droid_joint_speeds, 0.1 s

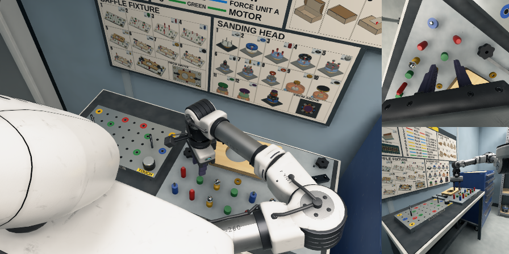R joints 67 103 -91 129 -80 81 -74, 610 -13 107, 0 0 -100, 71 71 0, 36. Torso joints 555. Base. Camera 97 -208 887, 62 27 -74, 39 -92 0

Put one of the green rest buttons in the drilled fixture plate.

[0.00, 0.01, 0.01, 0.01, 0.01, 0.00, 0.01, 0.67, 0.000, 0.000, 0.000, 0.00]
